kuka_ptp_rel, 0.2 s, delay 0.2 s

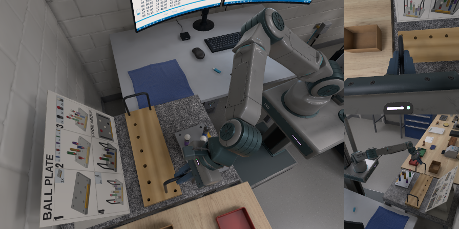R joints 31 56 78 89 91 -62 68, 729 111 1095, 60 -5 -80, -9 -100 0, 9. Torso joints 550. Camera 793 221 1643, -20 -49 -85, -92 40 -2

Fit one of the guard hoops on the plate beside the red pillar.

PTP_REL {A1 4.31, A2 -3.97, A3 2.76, A4 8.73, A5 0.22, A6 1.40, A7 5.18}
GRIP(0.0)
